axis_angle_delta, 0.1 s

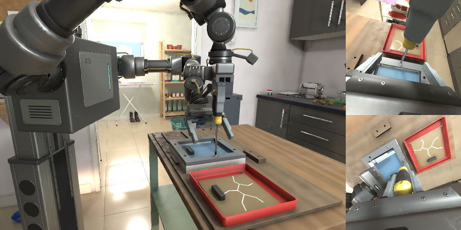R 532 -93 1105, 0 0 -100, 17 -98 0, 32. L 524 -75 1008, 32 -72 -61, -91 -40 0, 110. Base. Camera 474 -670 1216, -12 97 -23, 99 12 0

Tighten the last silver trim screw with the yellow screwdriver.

right position: 0.0 0.2 -0.3; rotation: 0.01 0.01 -1.00 31.2; gripper: 0.0
left position: 0.1 0.0 0.0
base: 0.0 0.0 0.0
